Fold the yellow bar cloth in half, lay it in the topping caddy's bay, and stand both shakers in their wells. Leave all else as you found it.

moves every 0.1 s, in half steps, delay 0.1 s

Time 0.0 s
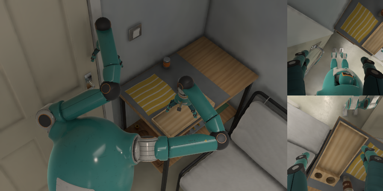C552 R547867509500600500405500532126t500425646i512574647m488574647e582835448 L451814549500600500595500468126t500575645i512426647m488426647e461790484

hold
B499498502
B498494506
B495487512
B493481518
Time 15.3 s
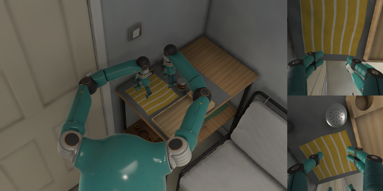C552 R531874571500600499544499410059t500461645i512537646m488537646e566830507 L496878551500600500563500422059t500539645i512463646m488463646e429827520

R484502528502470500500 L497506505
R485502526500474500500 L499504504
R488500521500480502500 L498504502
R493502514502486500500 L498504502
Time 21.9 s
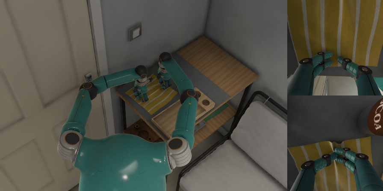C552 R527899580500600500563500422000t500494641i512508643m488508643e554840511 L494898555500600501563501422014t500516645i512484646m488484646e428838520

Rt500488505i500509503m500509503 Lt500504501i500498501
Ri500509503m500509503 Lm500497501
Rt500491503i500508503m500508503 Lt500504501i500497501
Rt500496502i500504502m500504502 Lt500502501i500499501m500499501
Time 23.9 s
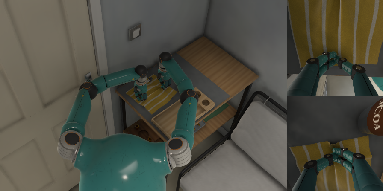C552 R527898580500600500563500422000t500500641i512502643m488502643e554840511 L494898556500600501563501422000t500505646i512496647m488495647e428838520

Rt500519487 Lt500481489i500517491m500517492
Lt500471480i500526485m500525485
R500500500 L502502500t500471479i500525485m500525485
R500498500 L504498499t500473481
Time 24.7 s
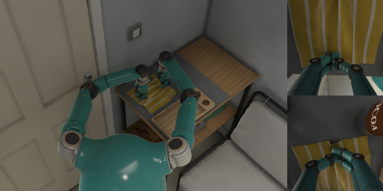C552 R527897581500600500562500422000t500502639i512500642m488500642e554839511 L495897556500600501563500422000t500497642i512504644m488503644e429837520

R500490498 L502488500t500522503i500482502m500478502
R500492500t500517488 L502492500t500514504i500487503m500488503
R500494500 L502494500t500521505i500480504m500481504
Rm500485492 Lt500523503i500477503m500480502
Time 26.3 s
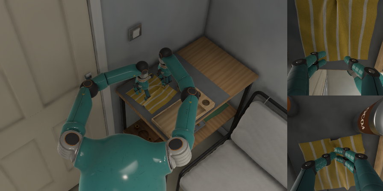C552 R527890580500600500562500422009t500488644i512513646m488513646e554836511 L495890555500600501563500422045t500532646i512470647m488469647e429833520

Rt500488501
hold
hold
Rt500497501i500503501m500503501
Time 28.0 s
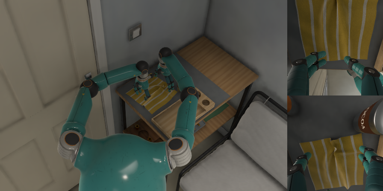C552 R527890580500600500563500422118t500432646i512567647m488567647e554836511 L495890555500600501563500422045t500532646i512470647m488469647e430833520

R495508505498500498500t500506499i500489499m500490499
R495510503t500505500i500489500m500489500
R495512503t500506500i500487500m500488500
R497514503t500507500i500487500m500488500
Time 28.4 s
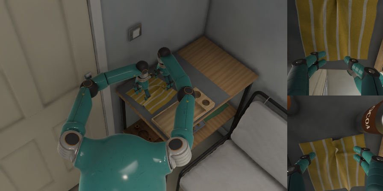C552 R526892582501600499563498422091t500443646i512551646m488551647e549836512 L495890555500600501563500422045t500532646i512470647m488469647e430833520

R498518500t500508500i500488500m500488500
R498518500t500509500i500495500m500489500
R498514502t500509500i500495500m500495500
R498512502t500509500i500496500m500496500
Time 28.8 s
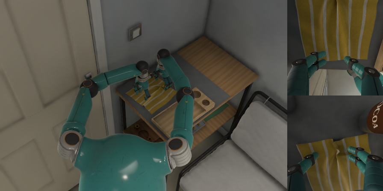C552 R525896582501600499563498422069t500452646i512539646m488538647e548838512 L495890555500600501563500422045t500532646i512470647m488469647e430833520

R498510500t500509500
R500506498t500502500i500496500m500495500
R500504500t500512498i500487498m500486498
Rt500502500i500498500m500498500
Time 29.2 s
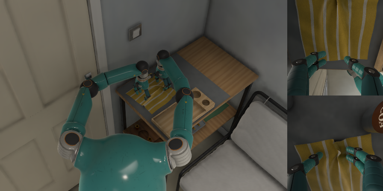C552 R525897582501600499563498422057t500460646i512534646m488534647e548839512 L495890555500600501563500422045t500532646i512470647m488469647e430833520

R500500500t500502500i500503500m500503500
hold
hold
hold
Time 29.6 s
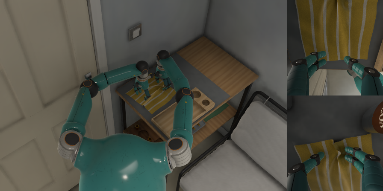C552 R525897582501600499563498422053t500464645i512534646m488534646e548839512 L495890555500600501563500422045t500532646i512470647m488469647e429833520

R500504500
R502508500498500498500
R502508500
hold
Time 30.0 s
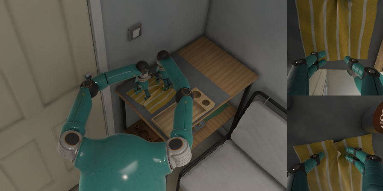C552 R525898582501600498563498422054t500464645i512535646m488534646e547839512 L495890555500600501563500422045t500532646i512470647m488469647e429833520

R502506500
hold
R502506500t500508499i500494499m500494499
Rt500517497i500488498m500487498
Rt500523494i500483497m500483496
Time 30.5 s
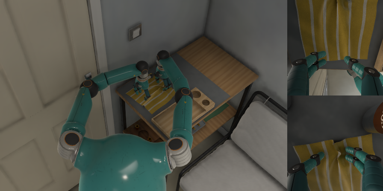C552 R525898582501600498563498422045t500468645i512530645m488529646e547839512 L495890555500600501563500422045t500532646i512470647m488469647e429833520

Rt500522494i500484497m500484497
R500502500t500511498i500490499m500490499
R498500500t500502501i500496500m500496501
Rt500495503i500502502m500502502
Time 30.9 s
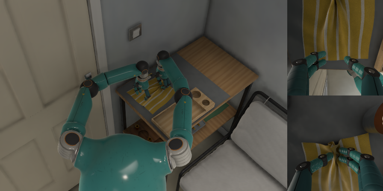C552 R525899582502600498563497422011t500487641i512516643m488515644e546839512 L495890555500600501563500422045t500532646i512470647m488469647e430833520

Rt500490503i500507502m500507502
R500500500500500498500t500487504i500509503m500510503
Rt500490503i500506502m500508502
R500502500t500492504i500504502m500506502
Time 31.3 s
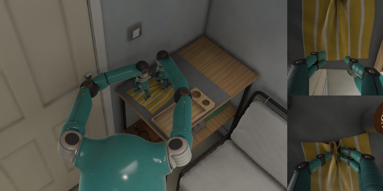C552 R525898582503600497563496422026t500479643i512523646m488522646e546839512 L495890555500600501563500422045t500532646i512470647m488469647e430833520

Rt500494503m500502501
R500504502498500500500t500505499i500494498m500493498
Rt500514495i500485496m500485496
Rt500517493i500483494m500483494
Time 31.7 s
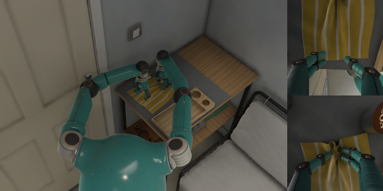C552 R525898582502600497563496422024t500480644i512521646m488521646e546839512 L495890555500600501563500422045t500532646i512470647m488469647e430833520

Rt500494502i500503501m500504501
Rt500487505i500509503
Rt500485506m500511504
Rt500488504
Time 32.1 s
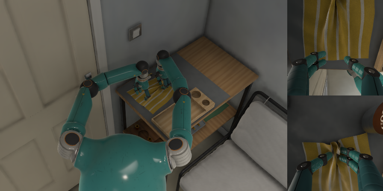C552 R525898582502600497563496422018t500484643i512519646m488519645e545839512 L495890555500600501563501422045t500532646i512470647m488469647e430833520

Rt500489504
Rt500488503
Rt500488503
Rt500488503
Rt500488503
hold
Rt500497501i500499500m500499500
Rt500504499i500496499m500495499
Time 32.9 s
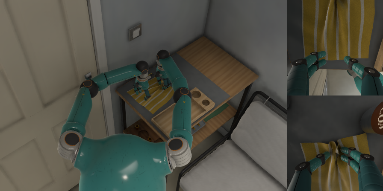C552 R526898582502600497563496422026t500479645i512522646m488522647e545839512 L495890555500600501563500422045t500532646i512470647m488469647e430833520

Rt500509497i500493498m500492498
Rt500510497i500492498m500492498
R500504498m500494498
Rt500506499i500496499m500496499
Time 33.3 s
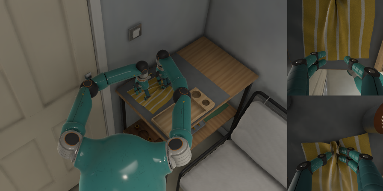C552 R525898582502600497563496422014t500485643i512516645m488515645e545839512 L495890555500600500563500422045t500532646i512470647m488469647e429833520

Rt500504499i500496499m500496499
Rt500504499
Ri500496500m500497500
Rt500503500i500497500m500497500
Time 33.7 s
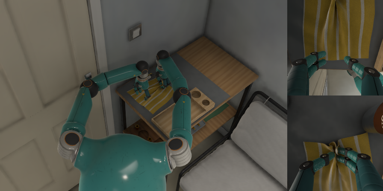C552 R525899582502600497563496422003t500491642i512512644m488511644e545839512 L495890555500600501563500422045t500532646i512470647m488469647e430833520

Ri500497500
Rt500503500i500497500m500497500
Ri500496499m500497499
Rt500504499m500496499
Ri500496499
Rt500504499i500496499m500496499
hold
Rt500505498i500495498
Rm500495498
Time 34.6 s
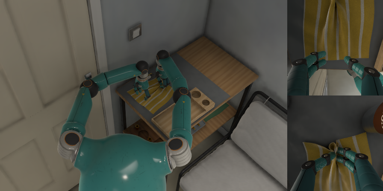C552 R525898582502600497563496422000t500494643i512509645m488508645e545839512 L495890555500600501563500422045t500532646i512470647m488469647e429833520

hold
Lt500502500i500498500m500498500
L502502500t500506500i500493500m500494500
L504506499t500506500m500494500
L504510499
L504514499
L504516499500500502500
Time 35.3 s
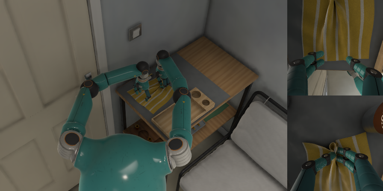C552 R525898582502600497563496422000t500494643i512509645m488508645e545839512 L496891555500600500563500422057t500537646i512463647m488464647e430834520

L503518497
L503518497
L502518498
L500518500
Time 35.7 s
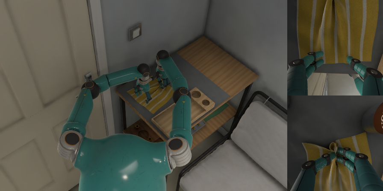C552 R525898582502600497563496422000t500494643i512509645m488508645e545839512 L497895555499600501563501422057t500538646i512463647m488464647e431836520

L500516502
L500514502
L498510500
L498506500
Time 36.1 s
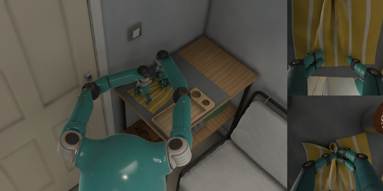C552 R525898582502600497563496422000t500494643i512509645m488508645e545839512 L497898555499600501563501422057t500538646i512463647m488464647e431837519

hold
Lt500498500i500502500m500501500
Lt500494499i500504499m500504499
Lt500488498i500509499m500509499
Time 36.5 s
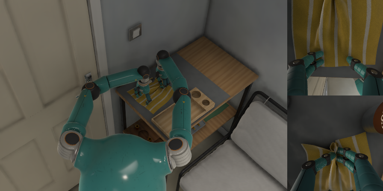C552 R525899582502600497563496422000t500494643i512509645m488508645e545839512 L497898555499600501563501422057t500538646i512463647m488464647e431837519

Lt500483496i500513498m500513498
Lt500485497i500513498m500512498
L502504498500500500500t500490498i500512498m500511498
L503502497t500496500i500508499m500506499
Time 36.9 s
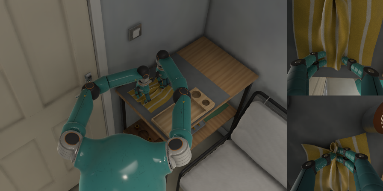C552 R525899582502600497563496422000t500494643i512509645m488508645e545839512 L496899555499600501563502422033t500523643i512471645m488473645e431838519

Lt500501501i500503500m500502500
Lt500506503i500498502m500497502
Lt500509503i500495502m500494502
Lt500507503i500497502m500496502
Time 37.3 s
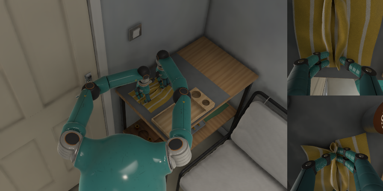C552 R525899582502600497563496422000t500494643i512509645m488508645e545839512 L497899555499600501563502422027t500521643i512477645m488477645e431838519

Lt500507502
L500504500500500502500t500507502i500498501m500498501
Lt500507502m500498501
Lt500507502i500498501
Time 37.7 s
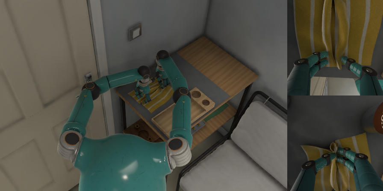C552 R525899582502600497563496422000t500494643i512509645m488508645e545839512 L497898555498600502563502422033t500524645i512474647m488474647e431837519

Lt500508502
hold
Lt500504501i500501500m500502500
L502506498t500498500i500503499m500503499
Lt500493498i500506498m500506498
Lt500490498i500509498m500509498
Li500508498
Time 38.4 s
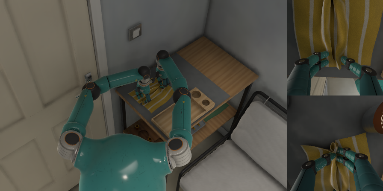C552 R525899582502600497563496422000t500494643i512509645m488508645e545839512 L497898554499600501563502422024t500520644i512479645m488479645e432838519

Lt500492498i500506499m500506499
L498502502502500502500t500493498i500505499m500505499
Li500505499m500504499
Lt500496499m500504499
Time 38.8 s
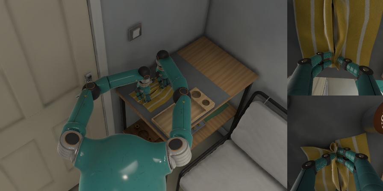C552 R525899582502600497563496422000t500494643i512509645m488508645e545839512 L497899555498600502563503422010t500512642i512485644m488485644e432837519

L500502500t500497500i500504500m500503500
Lt500497500m500503500
Li500503500m500503500
Lt500497500i500504500m500503500
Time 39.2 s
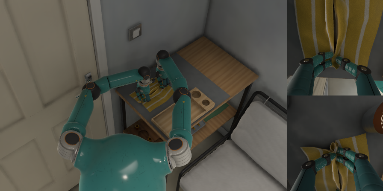C552 R525899582502600497563496422000t500494643i512509645m488508645e545839512 L497899555498600502563503422004t500509642i512488644m488488644e432837519

Lm500503500
Lt500497499i500504499
Lt500497500i500505499m500503500
hold
Lt500497499i500504499m500503499
Lt500496499i500505499m500504499
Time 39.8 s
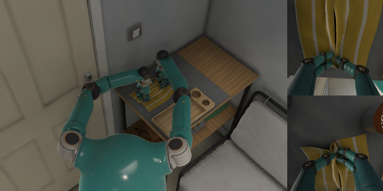C552 R525899582502600497563496422000t500494643i512509645m488508645e545839512 L497899555498600503563503422000t500507643i512490645m488491645e432837519

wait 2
R500498500 L500500500t500495498i500506498m500505498
R500496502 L500496500
R500492502 L500490500
R502488500 L500486500
R504484499 L498482500
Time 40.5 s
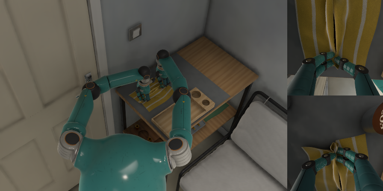C552 R525898582502600497563496422000t500494643i512508645m488508645e545838512 L497898555498600502563503422000t500507643i512491645m488492645e432837519

R503482497 L498480500
R503478497 L498478500
R503476497 L500476500
R502474498 L500474500
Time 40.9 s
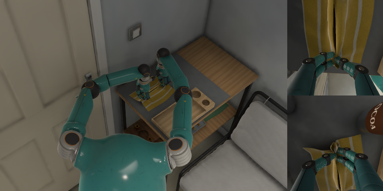C552 R526893582502600497563496422000t500494643i512508645m488508645e547836512 L497893555498600502563503422000t500507643i512491645m488492645e431834520

R502472498 L498472502
R502470498 L497470503
R500472498 L496470501
R500472498 L498472500
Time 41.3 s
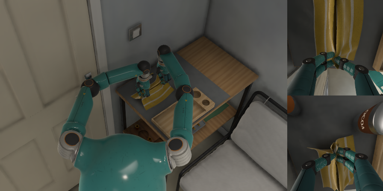C552 R526887581502600497563496422000t500494643i512508645m488508645e548833512 L496886555498600502563503422000t500507643i512491645m488492645e431830520

R500472498 L498472500
R500472498 L500472498
R498472500 L500472498
R498472500 L498474500
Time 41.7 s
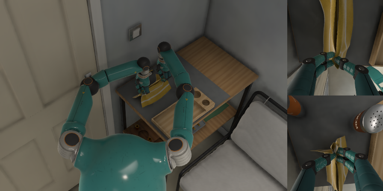C552 R526881581502600497563496422000t500494643i512508645m488508645e548830512 L496881555498600502563503422000t500507643i512491645m488492645e431828520

R498474500 L498474500
R502478500 L498478500
R502480500 L500482500
R502482500 L500486500
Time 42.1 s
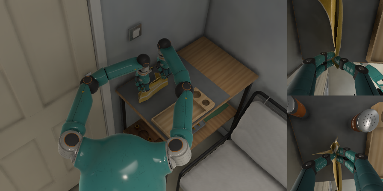C552 R526875581502600497563496422000t500494643i512508645m488508645e547827512 L496875555498600502563503422000t500506643i512492645m488492645e431825519

R500486500 L500486500
R502492500 L498488500
R500494500 L498490500
R500496500
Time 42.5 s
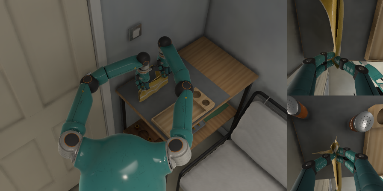C552 R526872581502600497563496422000t500494643i512508645m488508645e546825512 L495872555498600502563503422000t500506643i512492645m488492645e431823519

hold
hold
hold
hold
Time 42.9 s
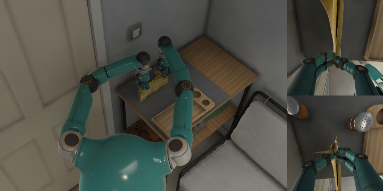C552 R526872581502600497563496422000t500494643i512508645m488508645e546825512 L495872555498600502563503422000t500506643i512492645m488492645e431823519

hold
hold
hold
hold
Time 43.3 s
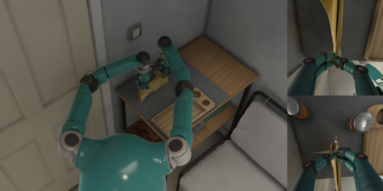C552 R526872581502600497563496422000t500494643i512508645m488508645e546825512 L495872555498600502563503422000t500506643i512492645m488492645e431823519

hold
hold
hold
hold
R505500495 L505500495
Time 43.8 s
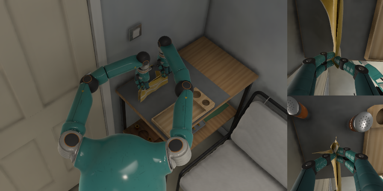C552 R526872581502600497563496422000t500494643i512508645m488508645e546825512 L495872555498600502563503422000t500506643i512492645m488492645e431823519

R509498488 L510498490
R514498482 L512498483
R517498478 L515498478
R518498471 L518500473
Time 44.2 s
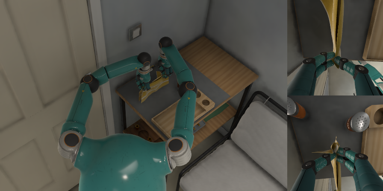C552 R528872578503600497563496422000t500494643i512508645m488508645e554826511 L497871552498600502563503422000t500506643i512492645m488492645e432823519

R521496466 L521500468
R524498464 L525500466
R528500463 L527498465
R528502463 L526498463
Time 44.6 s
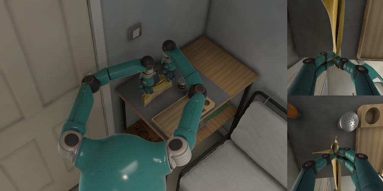C552 R533871570503600497563496422000t500494643i512508645m488508645e567827506 L502871545498600502563503422000t500506643i512492645m488492645e434823519

R526500463e550494476 L528500461
R526500463e548490475 L530502460
R527500465 L532502462
R525500468 L529500467
